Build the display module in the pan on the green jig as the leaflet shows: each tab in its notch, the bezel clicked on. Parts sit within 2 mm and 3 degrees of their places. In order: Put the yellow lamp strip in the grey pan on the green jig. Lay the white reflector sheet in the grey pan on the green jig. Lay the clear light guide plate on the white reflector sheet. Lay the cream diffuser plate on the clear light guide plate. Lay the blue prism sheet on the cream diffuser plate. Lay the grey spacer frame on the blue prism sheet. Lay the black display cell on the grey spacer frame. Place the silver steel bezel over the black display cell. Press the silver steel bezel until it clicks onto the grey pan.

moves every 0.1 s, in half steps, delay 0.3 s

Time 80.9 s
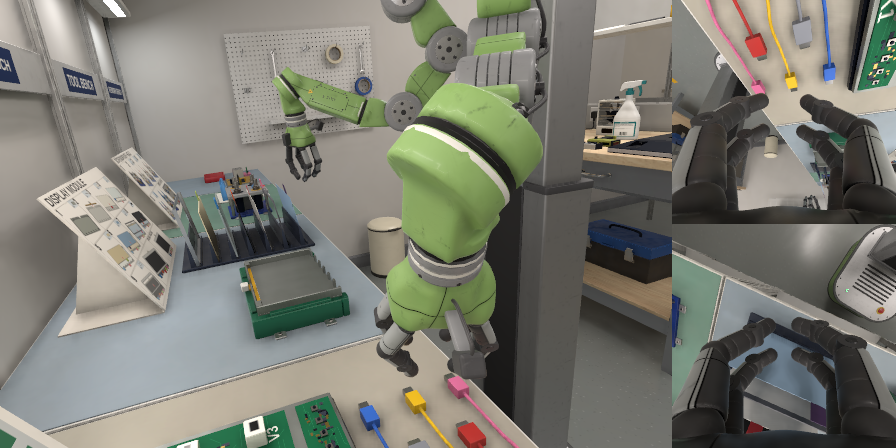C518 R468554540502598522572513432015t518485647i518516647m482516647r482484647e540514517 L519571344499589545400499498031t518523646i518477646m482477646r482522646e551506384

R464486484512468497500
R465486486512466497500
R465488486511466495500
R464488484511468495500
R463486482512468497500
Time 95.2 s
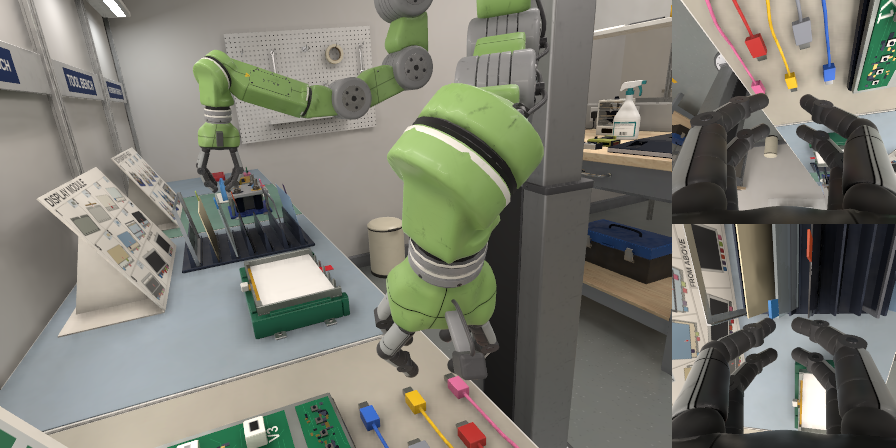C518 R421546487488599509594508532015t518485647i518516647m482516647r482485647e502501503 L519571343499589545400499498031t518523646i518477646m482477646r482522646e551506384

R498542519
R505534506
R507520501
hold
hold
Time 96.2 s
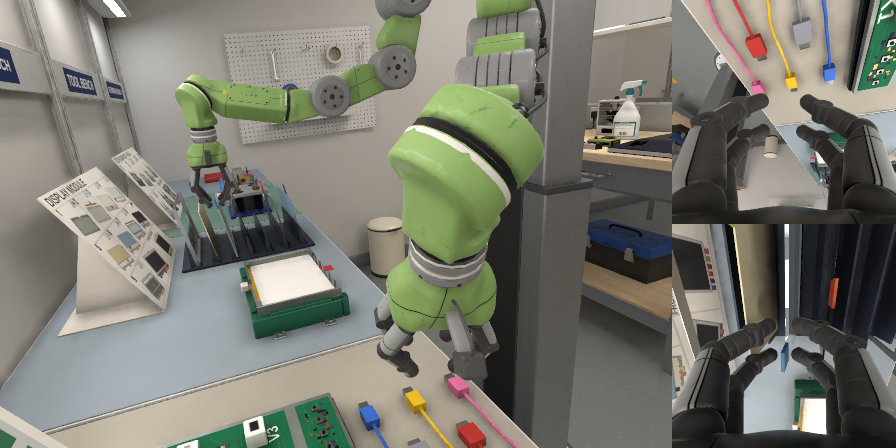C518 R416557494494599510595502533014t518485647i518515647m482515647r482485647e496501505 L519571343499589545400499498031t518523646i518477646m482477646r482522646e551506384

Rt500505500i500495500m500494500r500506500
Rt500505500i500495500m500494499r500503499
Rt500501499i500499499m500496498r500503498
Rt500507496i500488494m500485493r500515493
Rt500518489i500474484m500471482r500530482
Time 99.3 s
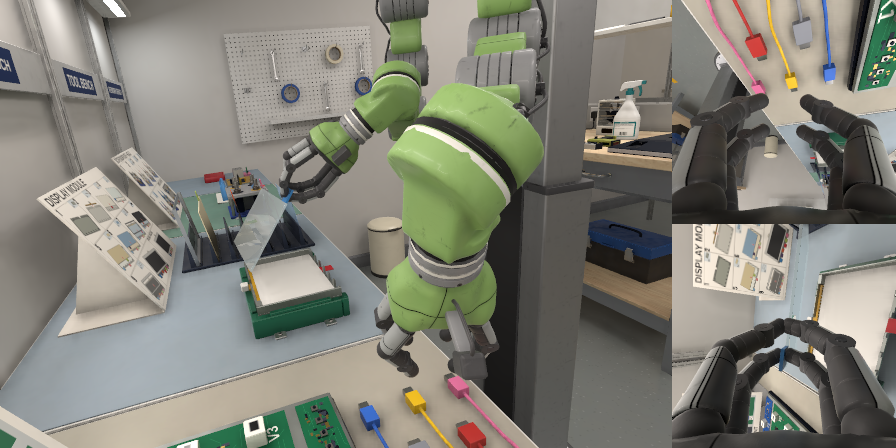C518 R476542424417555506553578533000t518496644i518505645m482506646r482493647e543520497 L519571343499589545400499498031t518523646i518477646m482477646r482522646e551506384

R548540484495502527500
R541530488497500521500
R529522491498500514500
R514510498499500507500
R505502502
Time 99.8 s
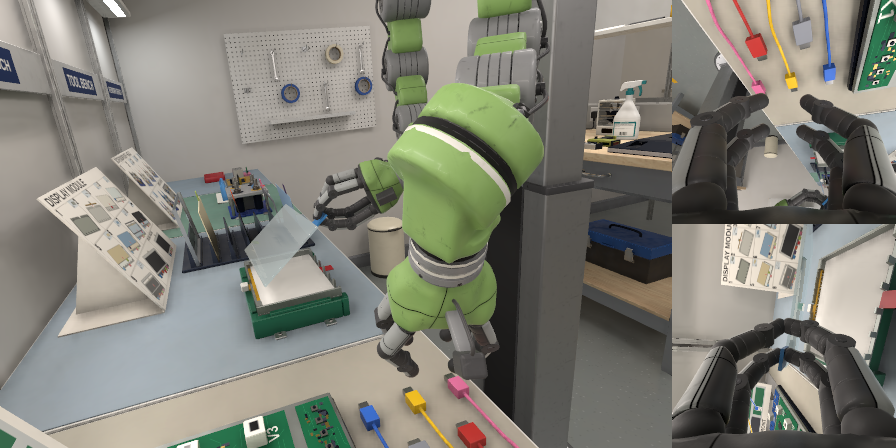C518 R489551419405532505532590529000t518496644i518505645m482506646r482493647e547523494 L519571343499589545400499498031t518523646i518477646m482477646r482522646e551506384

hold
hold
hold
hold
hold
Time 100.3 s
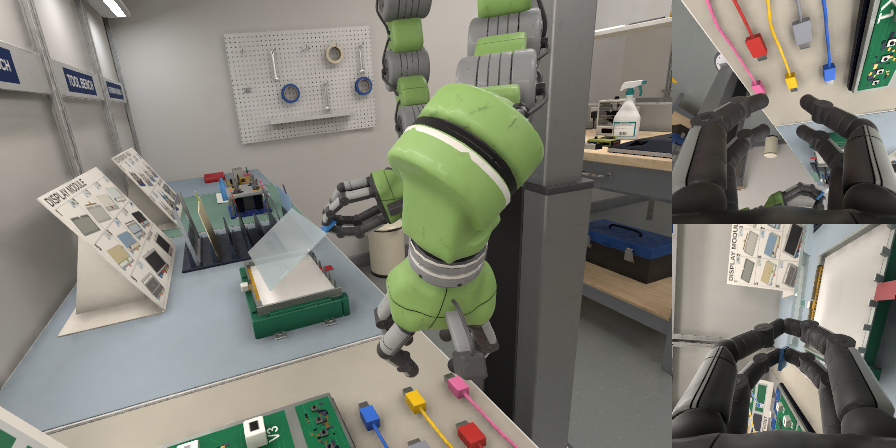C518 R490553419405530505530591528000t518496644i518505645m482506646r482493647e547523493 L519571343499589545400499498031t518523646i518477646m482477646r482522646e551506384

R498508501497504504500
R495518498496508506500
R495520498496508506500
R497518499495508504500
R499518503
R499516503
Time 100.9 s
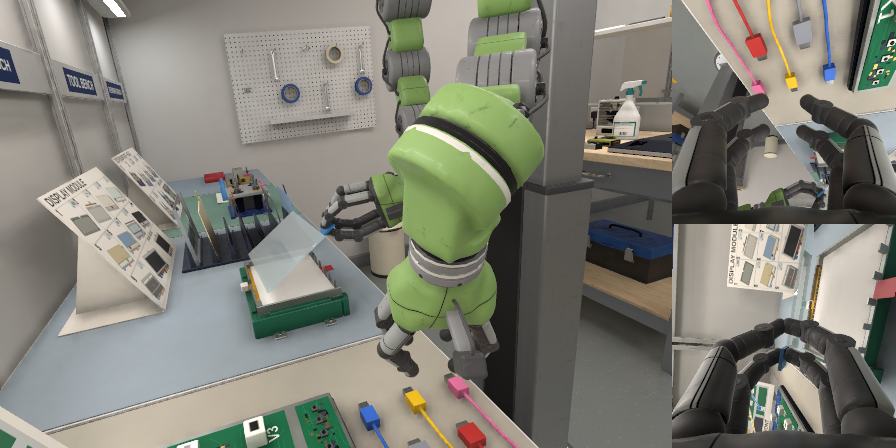C518 R489555418404527508528592526000t518496644i518505645m482506646r482493647e547523489 L519571343499589545400499498031t518523646i518477646m482477646r482522646e551506384

R501510506
R501504506
R502514504504500503500
R502526499506500504500
R506528499503502501500
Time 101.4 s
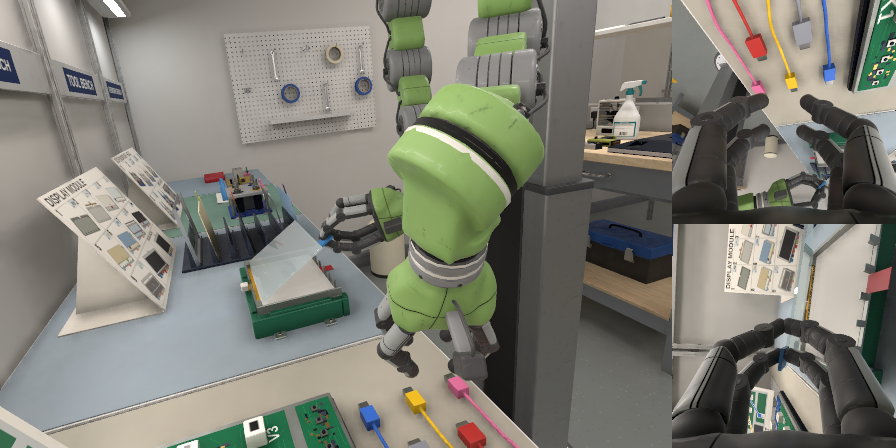C518 R489560418404526510528593523000t518496644i518505645m482506646r482493647e547523488 L519571343499589545400499498031t518523646i518477646m482477646r482522646e551506384

R512526501495504498500
R516532506489506496500
R519540509485508496500
R519546507487506495500
R515548504489504496500
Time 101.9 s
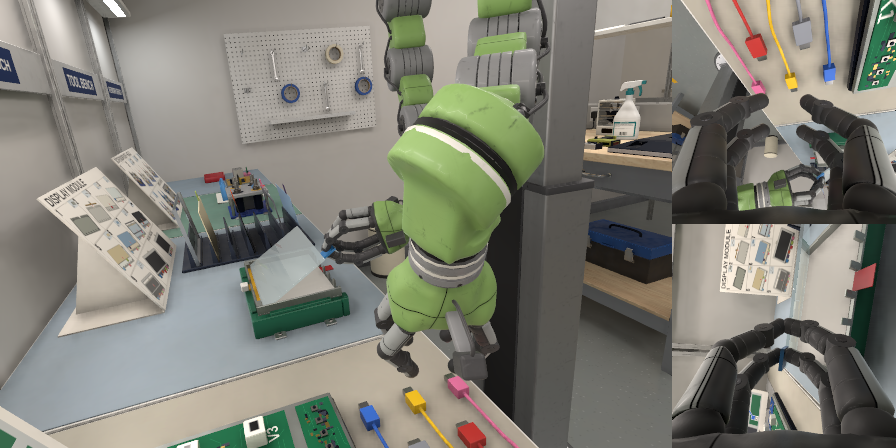C518 R490567418404526512528593522000t518496644i518505645m482506646r482493647e548523483 L519571343499589545400499498031t518523646i518477646m482477646r482522646e551506384

R512540503492504497500
R509530505
R506514504498500496500m500457466r500542467
R504504503
hold
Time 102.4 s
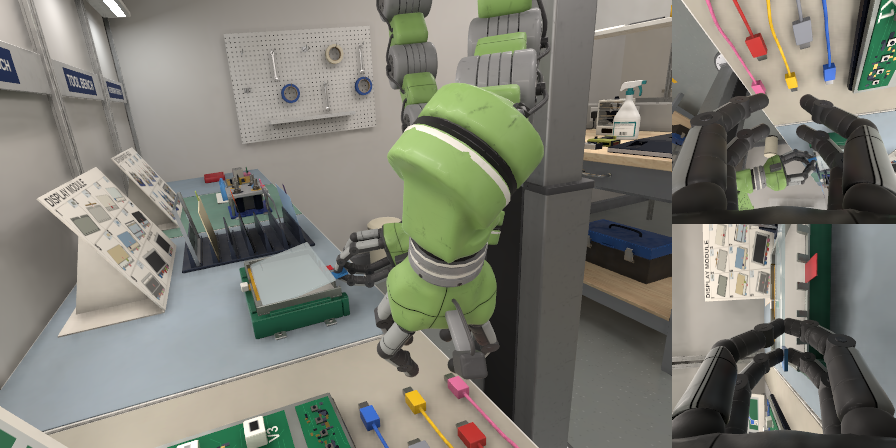C518 R494578419405529514531594511000t518496644i518505645m482507646r482494646e549522478 L519571343499589545400499498031t518523646i518477646m482477646r482522646e551506384

hold
R500500504
R500504504500498500500
R500510504
R500514504
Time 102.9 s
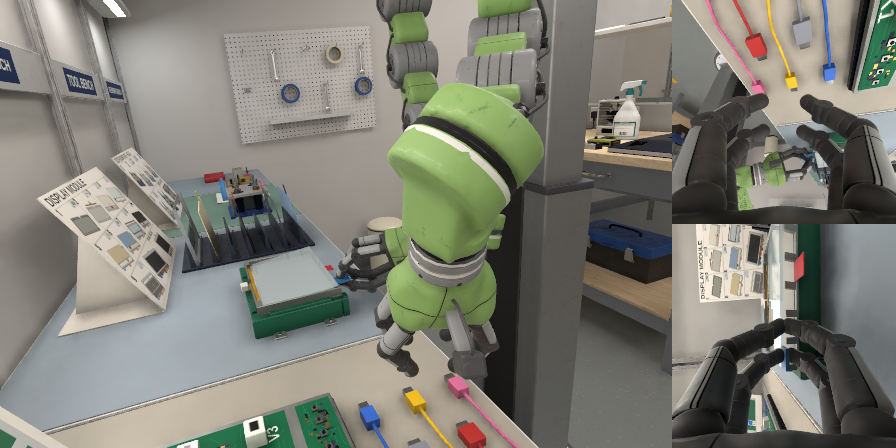C518 R494580419406531514532594511000t518496644i518505645m482507647r482494646e549522478 L519571343499589545400499498031t518523646i518477646m482477646r482522646e551506384

R502514504
R502514504
R502510504m500456465
hold
hold
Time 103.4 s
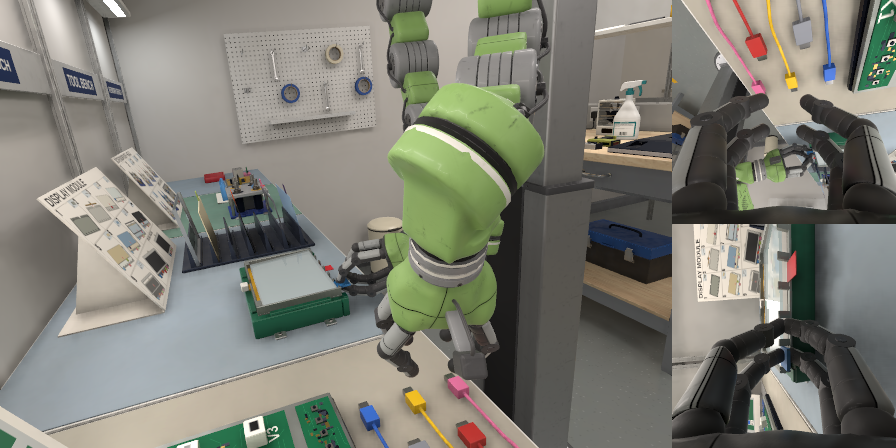C518 R494583420405530513532594511000t518496644i518505645m482508647r482494646e549521476 L519571343499589545400499498031t518523646i518477646m482477646r482522646e551506384

hold
Rt500524484i500465474m500459469r500538472
Rt500511493i500480488m500476485r500522487
Rt500495500i500502499m500499496r500499498
Rt500489502i500510502m500507499r500491501
R501498502m500508500r500489502
Ri500508502m500508501r500490502
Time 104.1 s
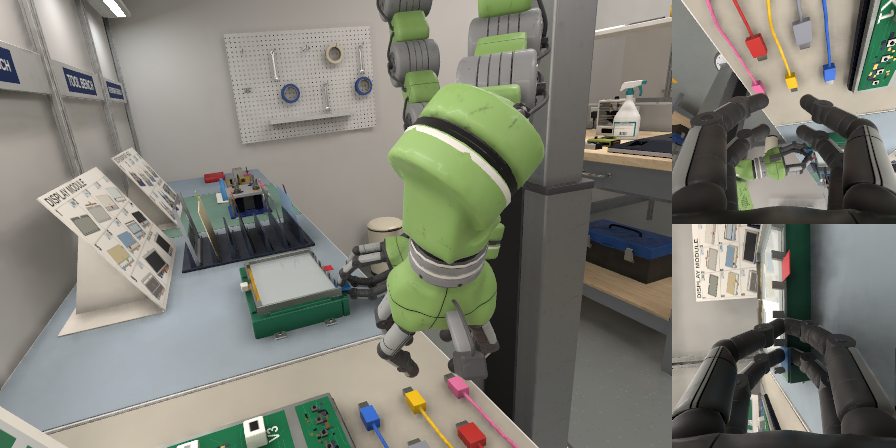C518 R494584420405530512532594511000t518495645i518505645m482508647r482494646e549521476 L519571343499589545400499498031t518523646i518477646m482477646r482522646e551506384

Rm500503501r500496501
Rr500500499
Rm500499500r500502500
hold
R512496503
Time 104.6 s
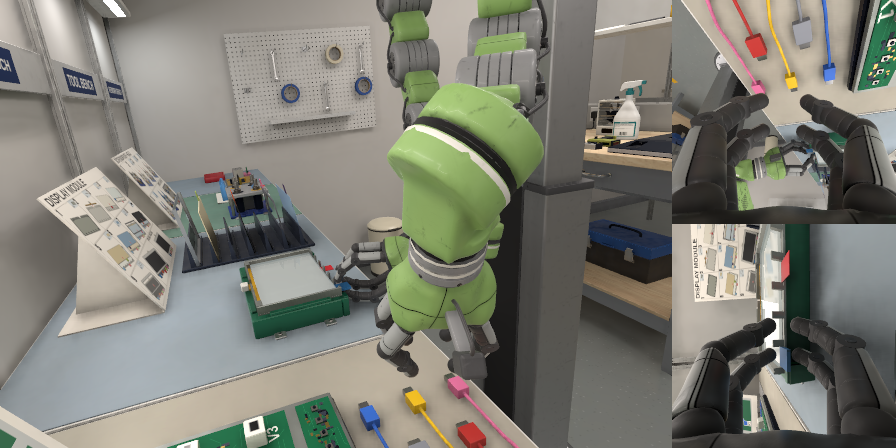C518 R494584420406531513532594511015t518485647i518515647m482516647r482484647e549521476 L519571343499589545400499498031t518523646i518477646m482477646r482522646e551506384

R529494504
R537482509
R537462513
R518444525501500497500
R489432543504502494500
R459436559508504489500
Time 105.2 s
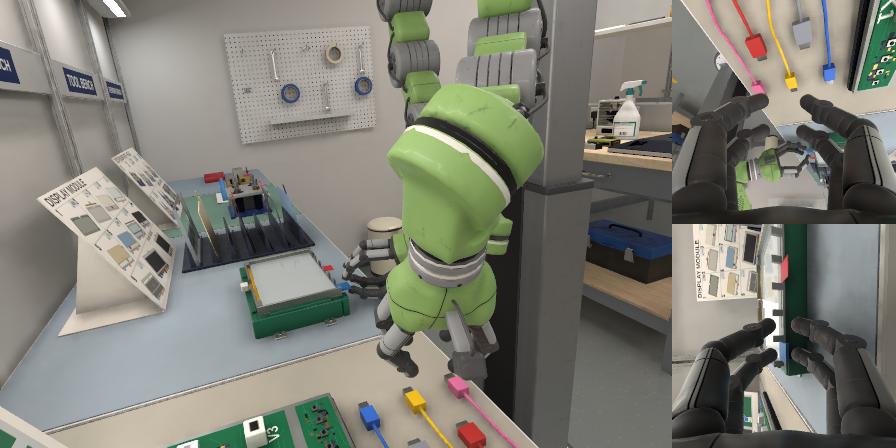C518 R500581421406531512532594512015t518485647i518515647m482516647r482485647e551523481 L519571343499589545400499498031t518523646i518477646m482477646r482522646e551506384

R438450565510506484500
R424460569510506484500
R420462571512506483500
R423462571512504483500
R424464569512504483500
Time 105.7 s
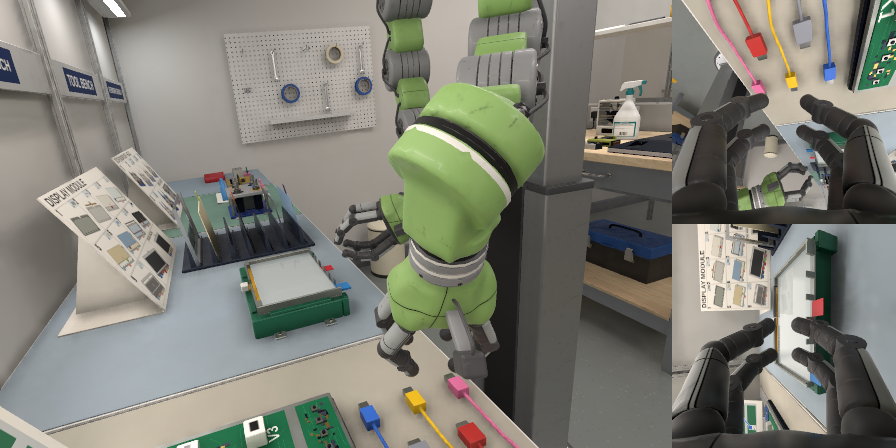C518 R492567434410541516543589516015t518485647i518515647m482516647r482485647e546525502 L519571344499589545400499498031t518523646i518477646m482477646r482522646e551506384

R424464569512506483500
R423464567512506483500e496484515
R421462568512504483500
R422462570511504481500
R420464571511506481500
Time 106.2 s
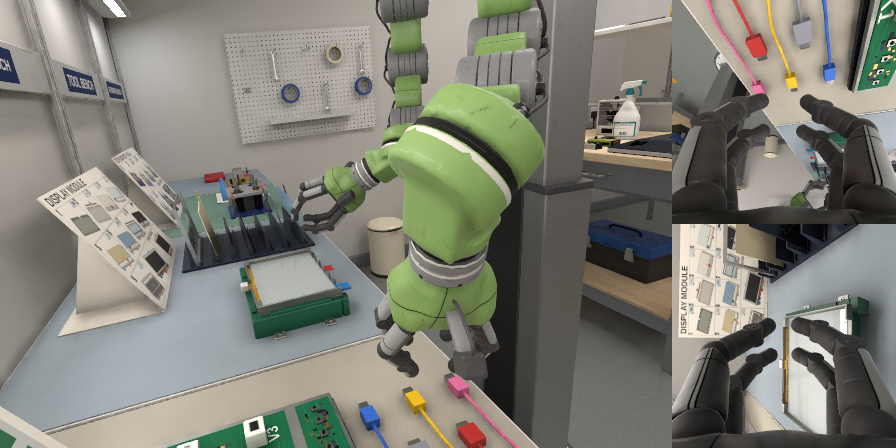C518 R470558452419554525559578523015t518485647i518515647m482516647r482485647e544523511 L519571343499589545400499498031t518523646i518477646m482477646r482522646e551506384

R418466570512506483500
R416470570512504483500
R417470572511504481500
R416474575511504481500
R416480575513504481500
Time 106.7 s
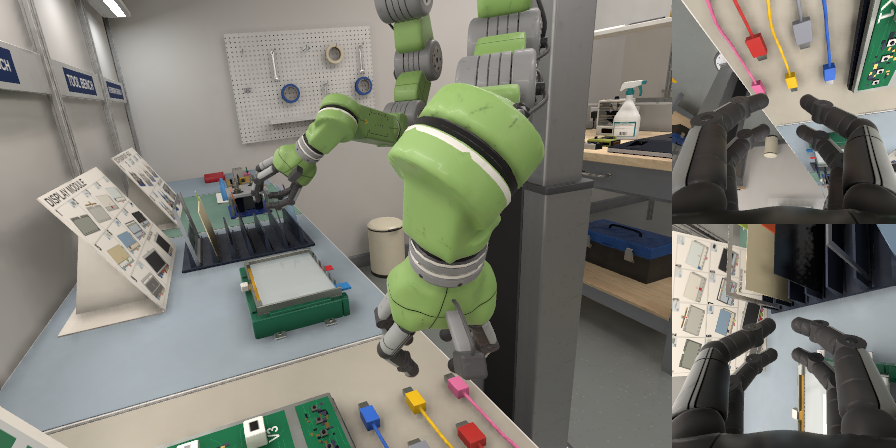C518 R449550470431564534572563528015t518485647i518515647m482516647r482485647e540520509 L519571343499589545400499498031t518523646i518477646m482477646r482522646e551506384

R416484575513504481500
R415488578511506481500
R415490578511506481500
R416488575511504481500
R417486572511504481500
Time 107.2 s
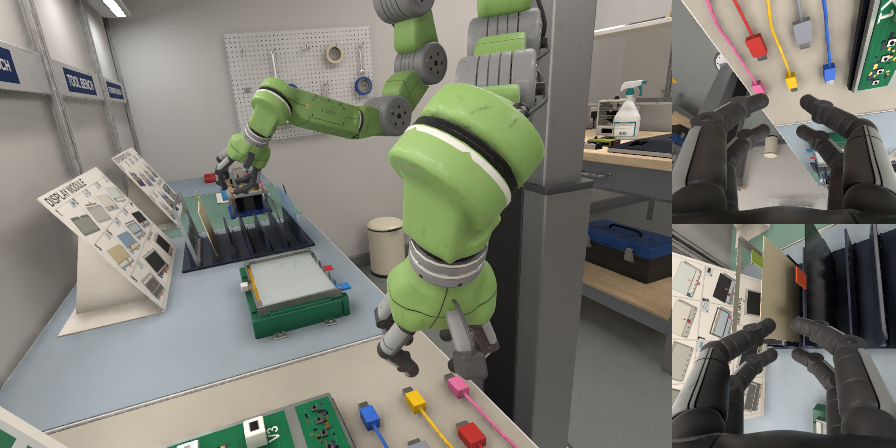C518 R426545489445571544584545531015t518485647i518515647m482516647r482485647e523515503 L519571343499589545400499498031t518523646i518477646m482477646r482522646e551506384

R420486575512504479500
R425496575511504481500
R433510574508502485500
R448526564506500489500
R468538550503500492500
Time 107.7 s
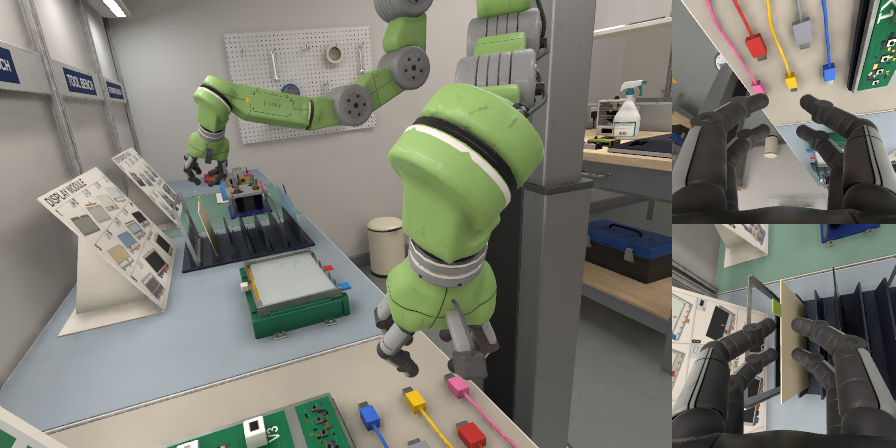C518 R404543509462575555592525531015t518485647i518515647m482516647r482485647e499504501 L519571343499589545400499498031t518523646i518477646m482477646r482522646e551506384

R487542533
R499536516
R505526506
hold
hold
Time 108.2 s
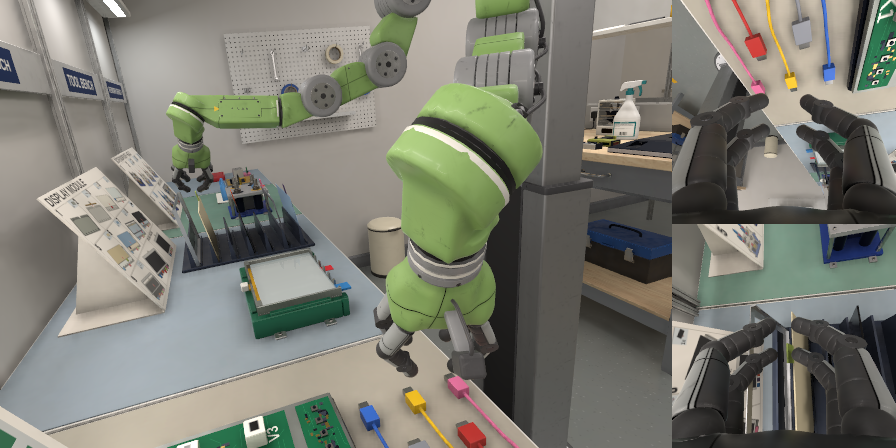C518 R394552521469575558594515530015t518485647i518515647m482516647r482485647e490501503 L519571343499589545400499498031t518523646i518477646m482477646r482522646e551506384

hold
hold
R504498503t500505500i500495500m500495500r500506500
R506498504
R507498501t500505500i500495500m500495500r500506500
R505496502t500505500i500494500m500495500r500506500
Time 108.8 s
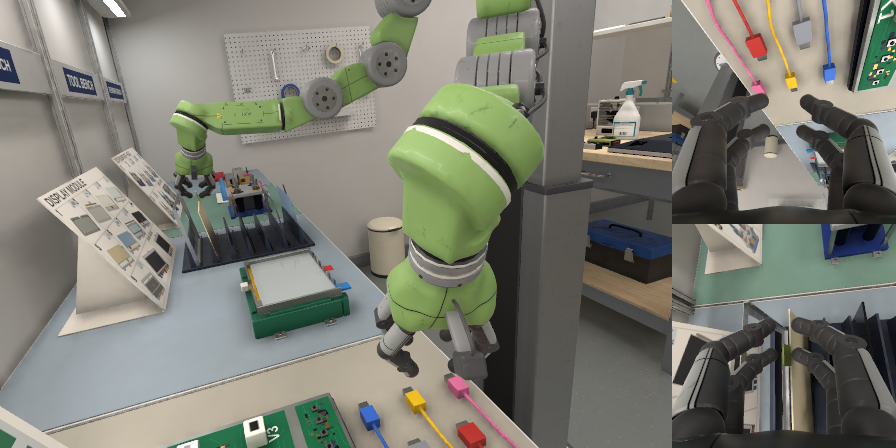C518 R394555521468575558594516531015t518485647i518515647m482516647r482485647e491502503 L519571343499589545400499498031t518523646i518477646m482477646r482522646e551506384

Rt500505500i500494500m500495500r500506500
Rt500505500i500494500m500495500
Rt500503499i500495498m500494498r500507497
Rt500512493i500481489m500480489r500521488
Rt500522486i500467477m500466477r500535476
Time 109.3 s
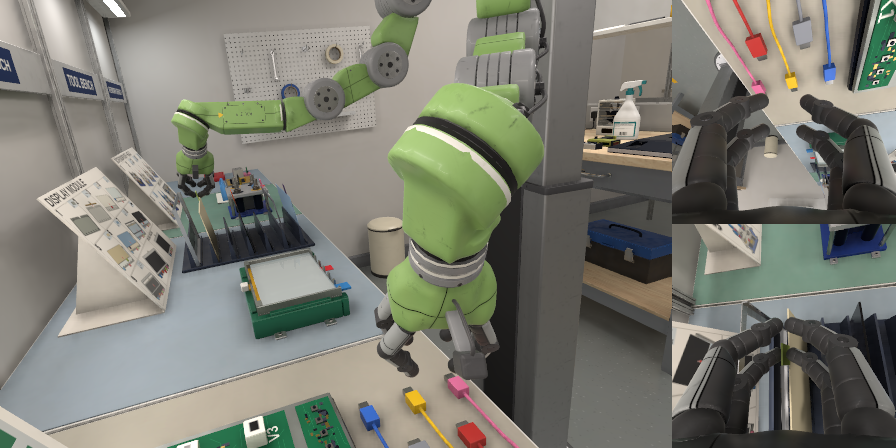C518 R395554521468575558594516531000t518493647i518507647m482509647r482493648e492502504 L519571343499589545400499498031t518523646i518477646m482477646r482522646e551506384

R504498503t500529479i500460467m500458467r500542465
R513486500
R524472500
R536458492500500504500t500527481
R548450480497500508500
R553450457495500513500r500541467
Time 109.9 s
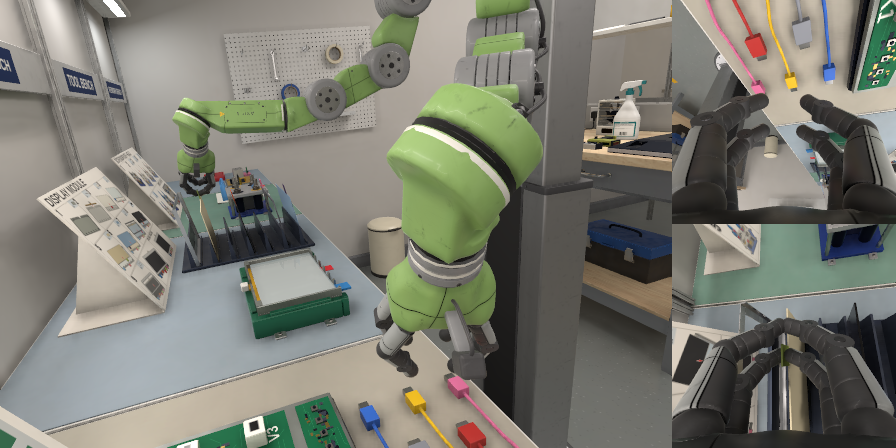C518 R397552521468575558594516531000t518496645i518505646m482506646r482495646e494503504 L519571343499589545400499498031t518523646i518477646m482477646r482522646e551506384

R553456435493500519500
R550468419494502516500
R544480411494502511500
R537492405495500509500
R534496402496500506500
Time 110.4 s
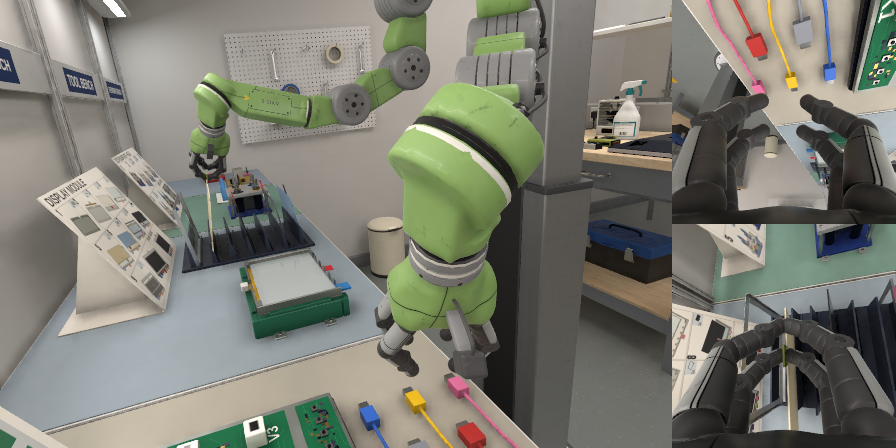C518 R410540508459573554591529530000t518496645i518505646m482506646r482495646e509508502 L519571343499589545400499498031t518523646i518477646m482477646r482522646e551506384

R535498402497502504500
R538496403495500504500
R551500407494500510500
R567504418490500516500
R583508437489500523500
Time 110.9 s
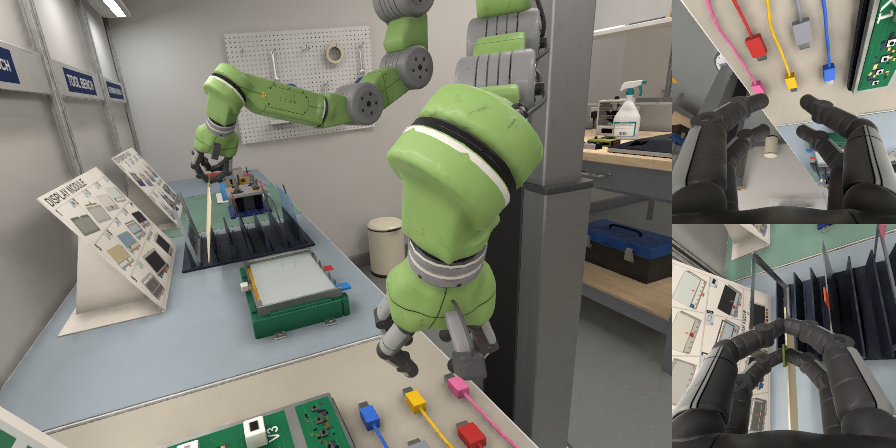C518 R420538481454572552589536529000t518496645i518505646m482506646r482495646e513507493 L519571343499589545400499498031t518523646i518477646m482477646r482522646e551506384

R592510452487500528500
R597514461486500531500
R596516464486500531500
R593522467486500531500
R587528473486502531500
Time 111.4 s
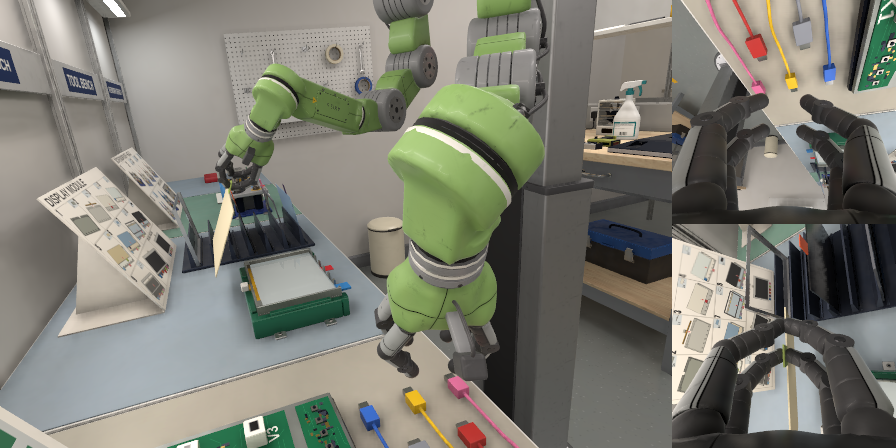C518 R442540463438565545578558524000t518496645i518505646m482506646r482495646e529514495 L519571343499589545400499498031t518523646i518477646m482477646r482522646e551506384

R578534477488502530500
R572536479489500529500
R570540485489500529500
R570542489489500529500
R566540491490500527500
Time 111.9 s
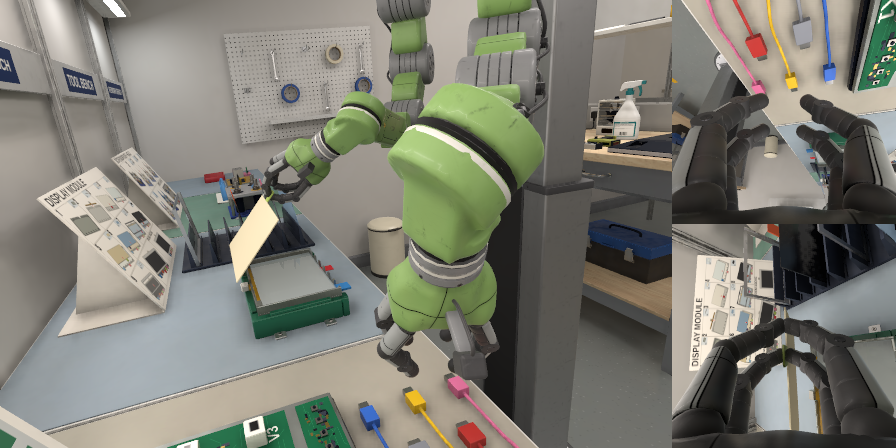C518 R464547455422549538558580516000t518496645i518505646m482506646r482495646e541521504 L519571343499589545400499498031t518523646i518477646m482477646r482522646e551506384

R559536490490500525500
R546528489491500519500
R534522493495500513500
R519512498497500508500
R507504501
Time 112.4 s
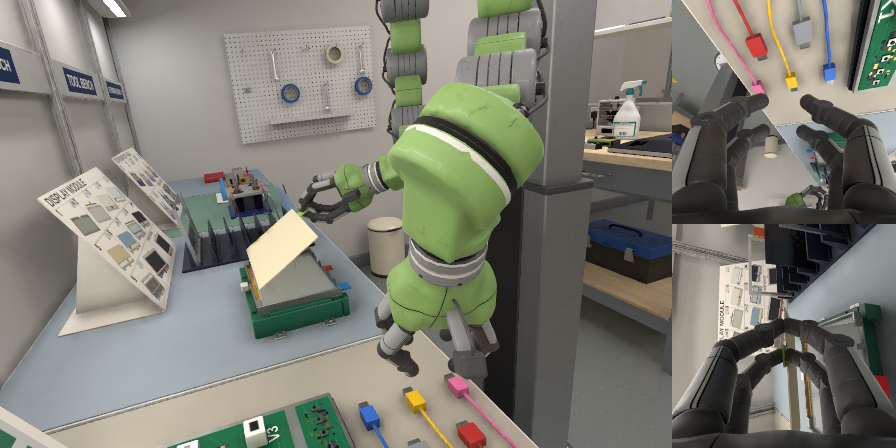C518 R480556451412532534537593508000t518496645i518505646m482506646r482495646e545524507 L519571343499589545400499498031t518523646i518477646m482477646r482522646e551506384

hold
hold
R496508502504500500500
R491518500507500501500
R495520498
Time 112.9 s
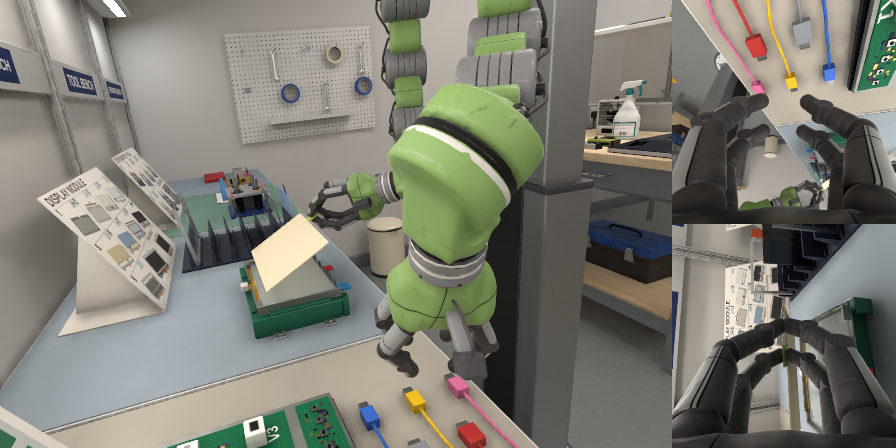C518 R482557450410530533534594507000t518496645i518505646m482506646r482495646e545525506 L519571343499589545400499498031t518523646i518477646m482477646r482522646e551506384

R500518500
R504512500500500500500
R504506498
R503510501495500498500
R501518506492500497500
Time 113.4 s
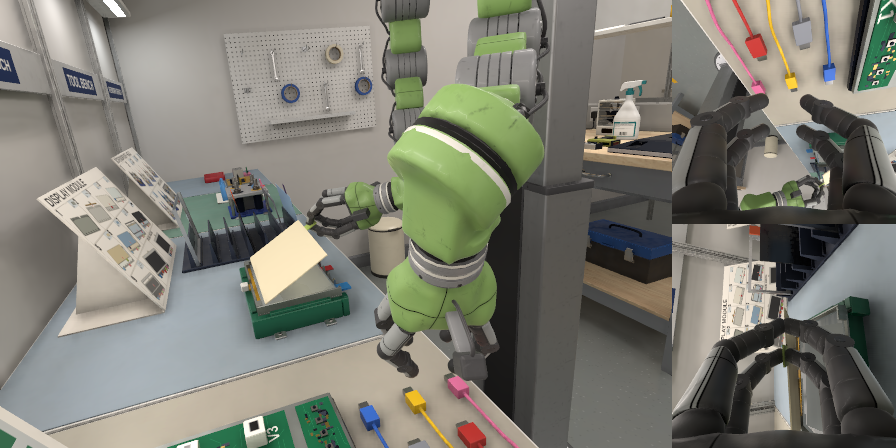C518 R481562450410528535533594511000t518496645i518505646m482506646r482495646e545525503 L519571343499589545400499498031t518523646i518477646m482477646r482522646e551506384

R504522509
R508524507498498501500
R513530505501498502500
R516538506503498501500
R512540507
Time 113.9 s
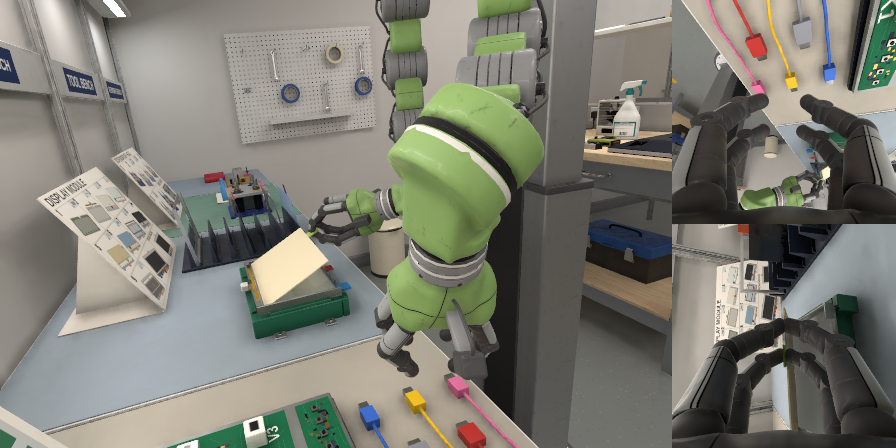C518 R482567450411530533534594508000t518496645i518505646m482506646r482495646e545526504 L519571343499589545400499498031t518523646i518477646m482477646r482522646e551506384

R511540508502498499500
R509534505
R506526504500500500500
R504514503r500540468
Rm500459468
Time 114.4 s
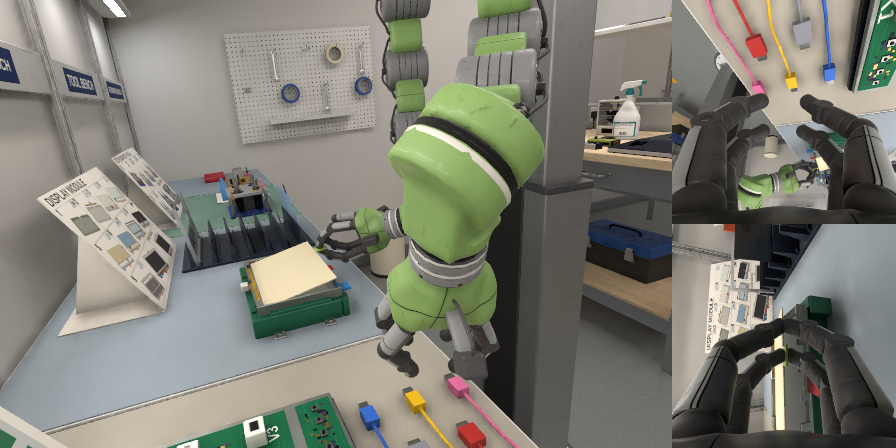C518 R485578451410528533533594510000t518496645i518505646m482507646r482496645e545527501 L519571343499589545400499498031t518523646i518477646m482477646r482522646e551506384

hold
hold
R501506502
R498514501
R496516502
R499516503
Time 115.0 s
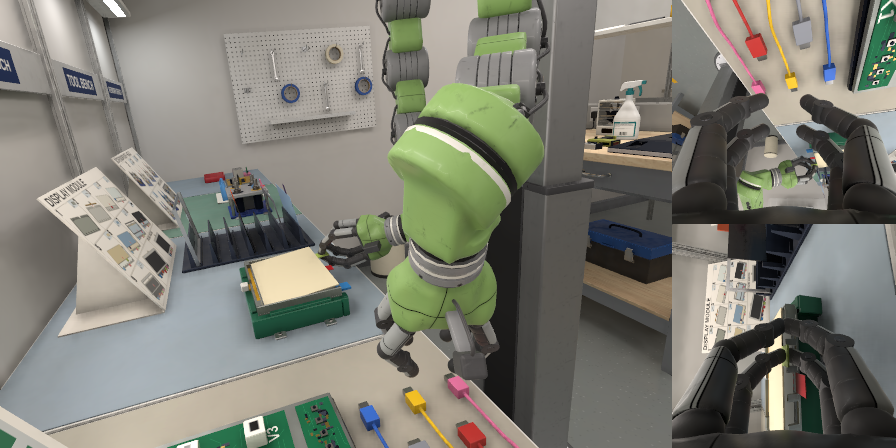C518 R485580451410528533533594510000t518496645i518505646m482507646r482496645e545528500 L519571343499589545400499498031t518523646i518477646m482477646r482522646e551506384

R501510502
Rm500458467
hold
hold
Rt500524484i500464472m500462471r500537472
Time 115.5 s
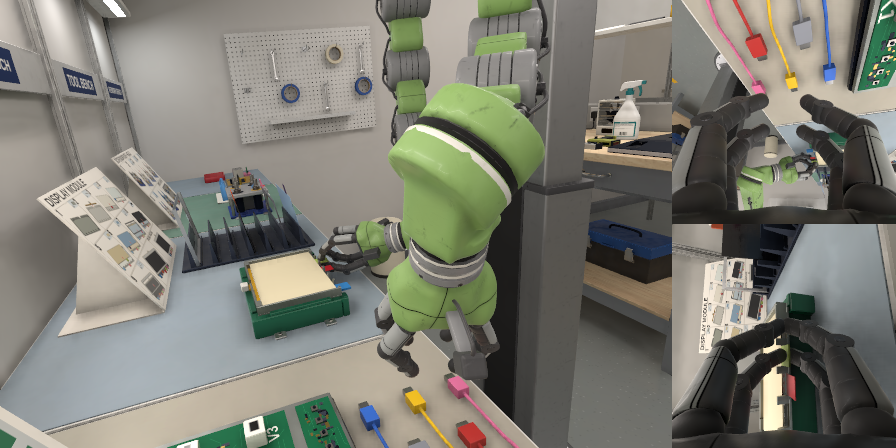C518 R484583451410527533532594510000t518496645i518505646m482507646r482496645e545528498 L519571343499589545400499498031t518523646i518477646m482477646r482522646e551506384

Rt500511493i500480487m500478486r500520487
Rt500495500i500502499m500499498r500498499
Rt500489501i500511501m500508500r500489501
Rt500491502m500509501r500488502
Rm500509501r500489502
Rm500503501r500496501
Rr500501500
